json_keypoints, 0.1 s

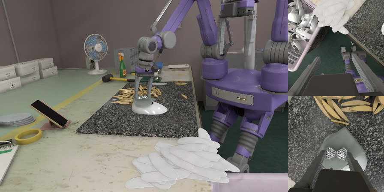R 447 -193 73, 11 -13 -99, -98 15 -12, 54. L 360 210 289, 0 0 -100, 0 -100 0, 80. Camera 922 566 357, -51 -80 -31, -83 55 -6
{"right": {"points": [434.6, -178.2, 190.9, 483.8, -198.9, 77.1, 410.7, -187.8, 67.9]}, "left": {"points": [359.9, 210.1, 409.2, 359.9, 160.1, 289.2, 359.9, 260.1, 289.2]}}

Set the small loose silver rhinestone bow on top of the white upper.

{"right": {"points": [433.9, -176.9, 179.8, 478.8, -197.7, 65.6, 414.2, -187.7, 57.4]}, "left": {"points": [360.0, 210.1, 409.2, 360.1, 160.1, 289.2, 360.0, 260.1, 289.2]}}
